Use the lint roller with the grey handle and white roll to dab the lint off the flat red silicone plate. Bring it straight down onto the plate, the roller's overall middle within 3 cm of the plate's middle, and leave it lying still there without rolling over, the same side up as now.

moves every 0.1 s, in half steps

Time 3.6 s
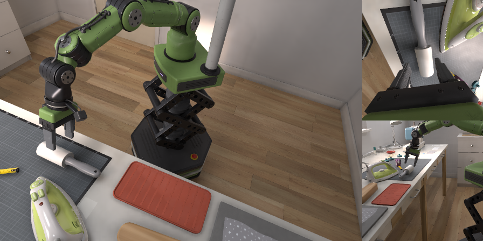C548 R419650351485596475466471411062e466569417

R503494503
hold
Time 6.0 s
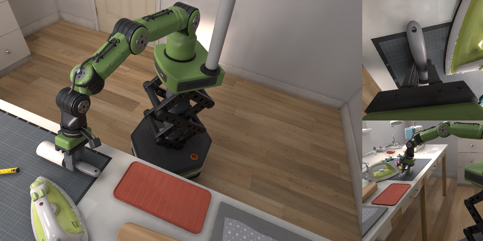C548 R430665340487596475464471411025e470584410

R503464505
R503444503
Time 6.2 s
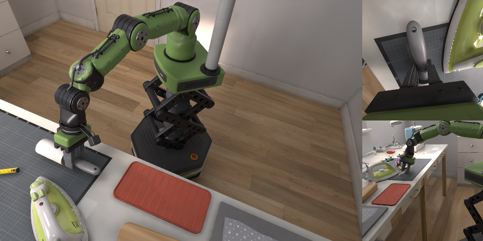C548 R430661340487596474464471411025e470581410

R503438503
R504446501
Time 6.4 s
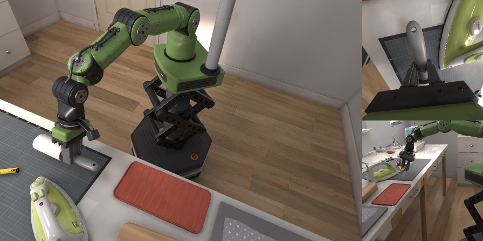C548 R431655340487596474464471411025e471577411

R501462503
R501478503
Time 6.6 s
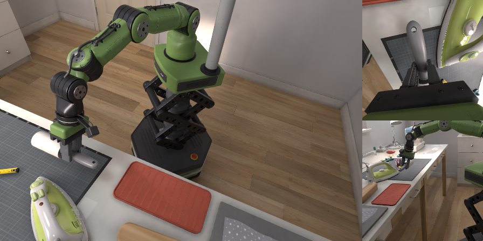C548 R431652340487596474464471411025e471574411

hold
R501496503
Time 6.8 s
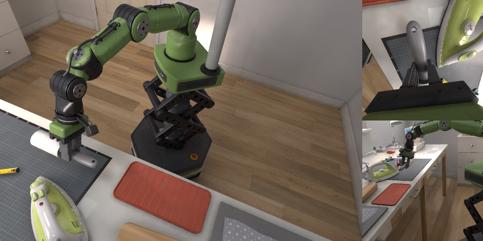C548 R431651340487596474464471411025e471574411

hold
R504496501
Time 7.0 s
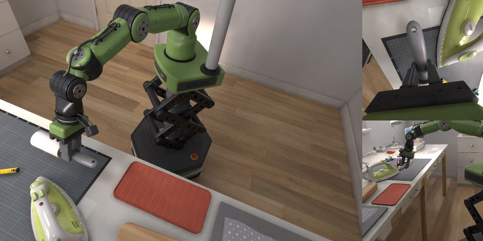C548 R431651340487596474464471411025e471574411

R517486499
R537478495
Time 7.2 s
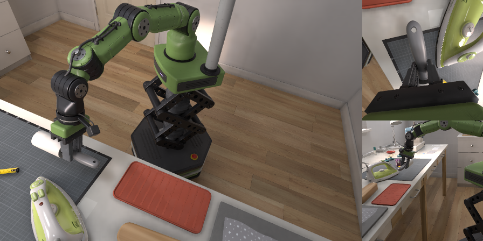C548 R433650339487596474464471411025e472573411

R563476486499498502500
R584480478
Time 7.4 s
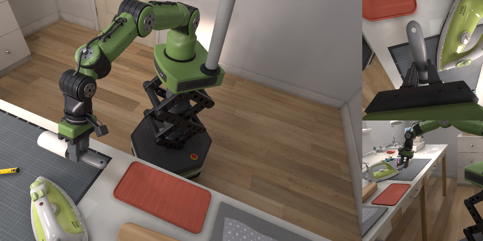C548 R440648337487596474465471411025e475569410

R596486475
R600488475
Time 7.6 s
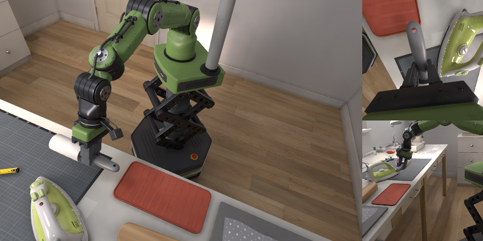C548 R450647334487596474465471411025e481566409

R602488475500498500500
R602486475
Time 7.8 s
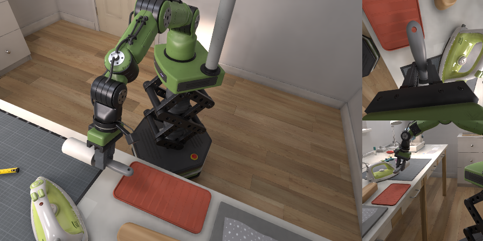C548 R460646332487596474465471411025e487564407

R600490477500498500500
R600494475
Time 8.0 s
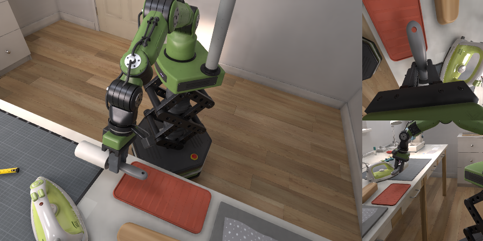C548 R470646329487596474466471411025e492563406

R604496476500498500500
R606496476
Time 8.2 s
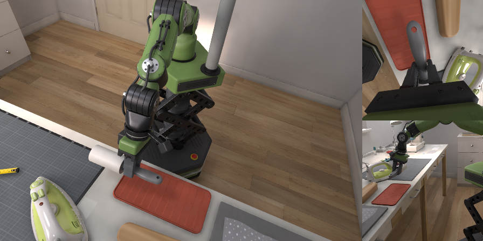C548 R481646326488596474466471410025e498563404

R604502476
R601512473499498502500
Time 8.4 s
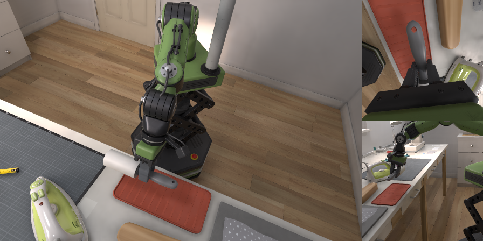C548 R492647323488596474466471410025e504565402

R592520474
R578524478
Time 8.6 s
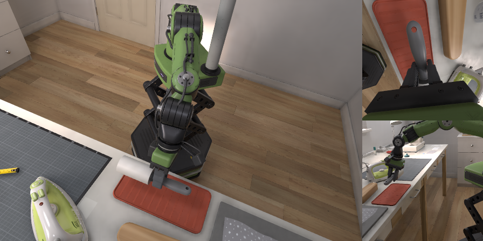C548 R501649320487596474467471410025e511569400

R552524487
R531520495
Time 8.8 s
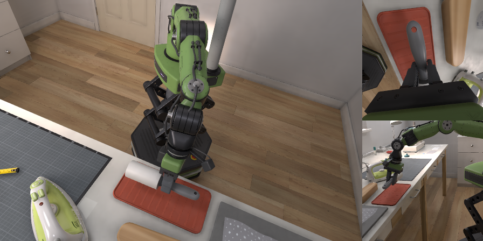C548 R506652319487596474467471410025e515573399

R513510500
hold
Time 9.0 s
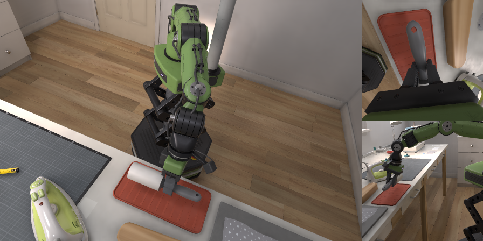C548 R507653319487596473467471410025e516575399

R499498504500498500500
hold
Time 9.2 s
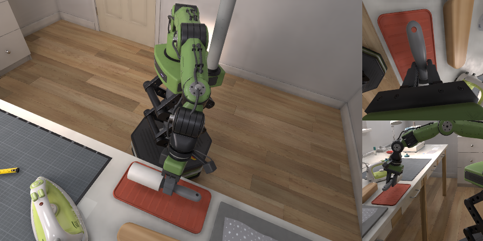C548 R507653319488596474468471410025e515575399

R501496504
R501498503
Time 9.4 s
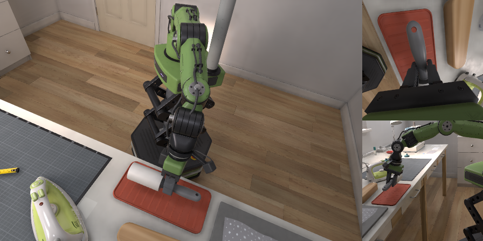C548 R507653319488596474468471410025e515575399

R502514501
R502532501
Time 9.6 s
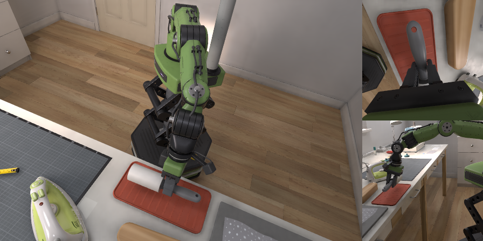C548 R507656318488596474468471410025e515576398

R501540503
R501536503
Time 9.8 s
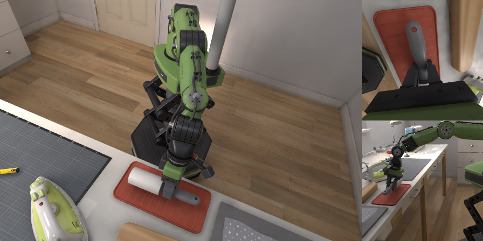C548 R507660318488596474468471410025e515580398

R499528502
R501520503
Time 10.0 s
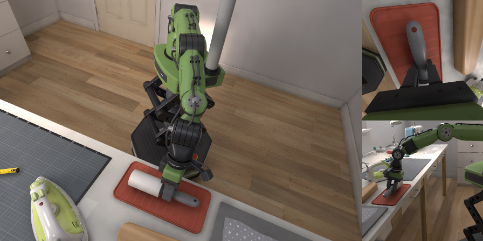C548 R507663318488596474468471410025e515582397

R501512504
R501508504
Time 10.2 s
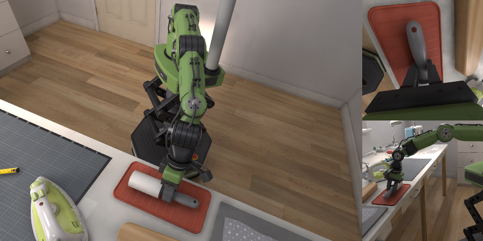C548 R507664318488596473468471410025e515583397

R500504506
hold
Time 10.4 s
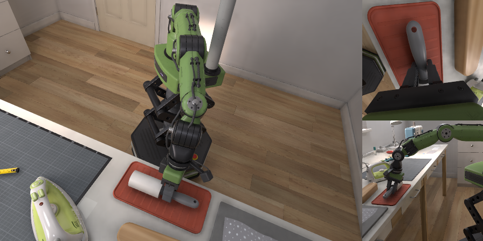C548 R507664318487595473468470410025e516584397

hold
R501506504501502498515
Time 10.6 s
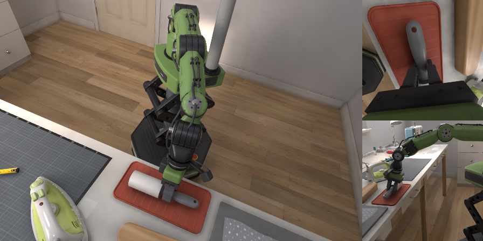C548 R507664318487595473468470410025e516583397

R501506504501502498514
hold
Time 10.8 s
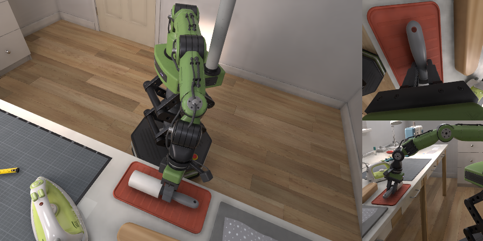C548 R507664318487595473467470410025e516584397

hold
hold
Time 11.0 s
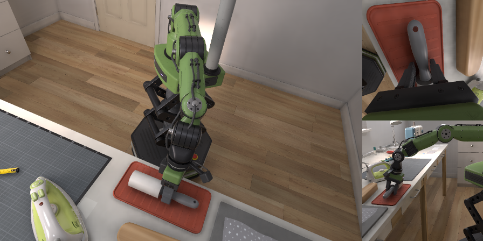C548 R507666318488596474467471410039e516584397

hold
R501492504
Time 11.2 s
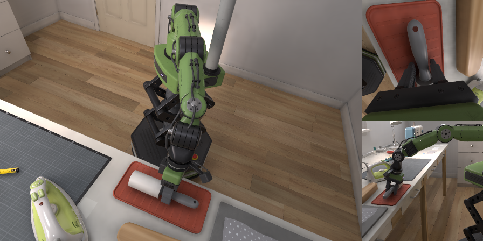C548 R507666318488596474467471410039e515584397

R503476509
R508458515
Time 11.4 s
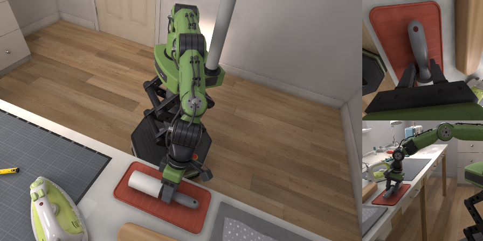C548 R507663319488596473467471410039e515582397

R508434521
R507418523e508422521
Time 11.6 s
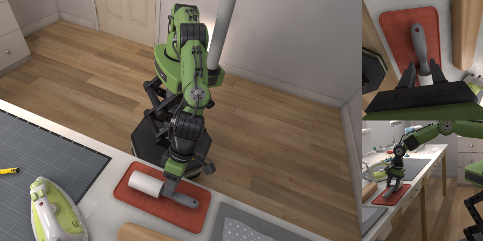C548 R508656321488596473467470410039e515575399

R507412525
R511420526
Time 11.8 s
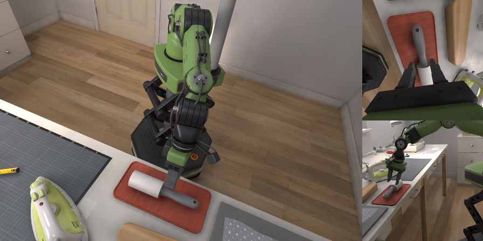C548 R509647323488595473467470410039e516566401

R510440522
R506460514
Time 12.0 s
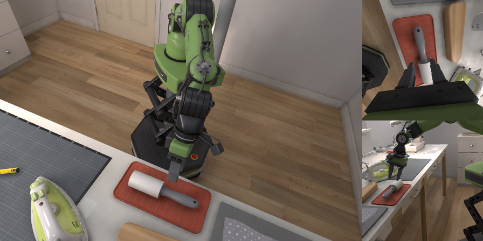C548 R510642325488596473467471410039e517560404

R501480509
R501492504
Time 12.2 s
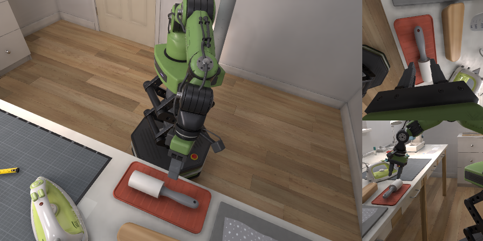C548 R510641326488596473467471410039e517559404

hold
hold
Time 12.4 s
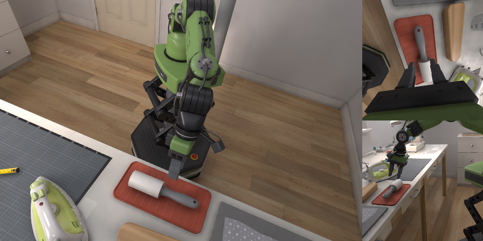C548 R510641326488596473467471410039e517559404

hold
hold
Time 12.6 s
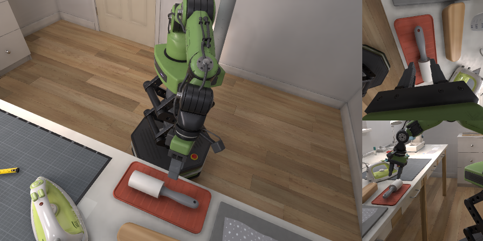C548 R510641326488596473467471410039e517559404

hold
hold
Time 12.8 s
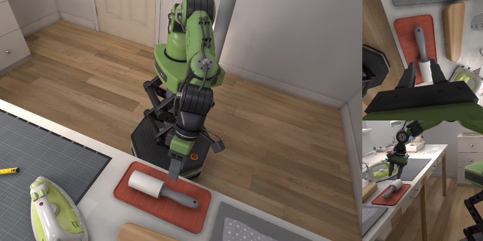C548 R510641326488596473467471410039e517559404

R499498504
hold
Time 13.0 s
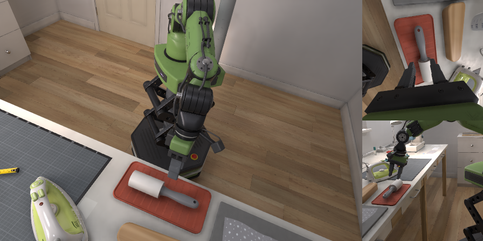C548 R510641326488596473467471410039e517559404

hold
R501496503
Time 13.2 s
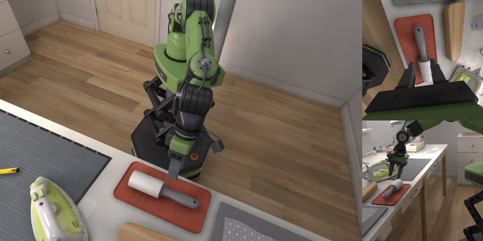C548 R510641326488596473467471410039e517559404

hold
hold
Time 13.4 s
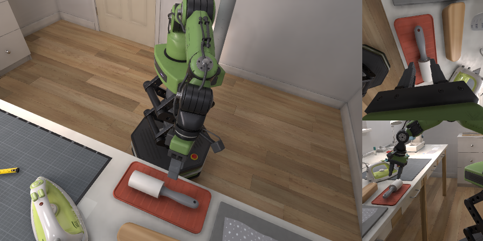C548 R510641326488596473467471410039e517559404

hold
hold
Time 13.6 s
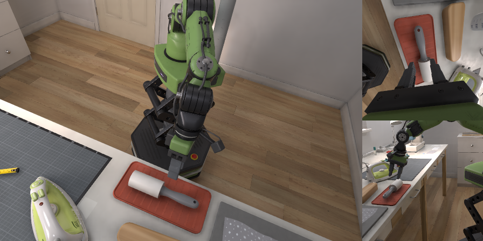C548 R510641326488596473467471410039e517559404

hold
hold
